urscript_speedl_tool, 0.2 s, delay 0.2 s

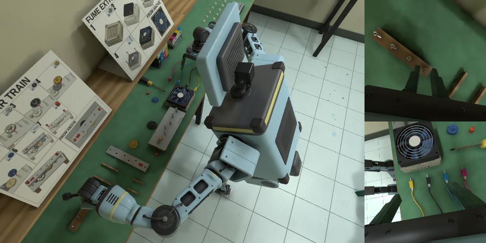R 54 988 877, -23 86 -45, -90 -1 44, 110. L -423 1042 173, -37 93 1, 2 -1 100, 24. Base. Camera 1892, 0 88 48, 100 0 0

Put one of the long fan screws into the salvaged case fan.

speedl(in_tool([0.000, 0.000, 0.000, 0.00, 0.00, 0.00]), a=5) # right
rq_move(0) # right
speedl(in_tool([-0.001, 0.000, 0.005, 0.00, 0.00, 0.00]), a=5) # left
rq_move(199) # left
set_base([0.000, 0.000, 0.00])
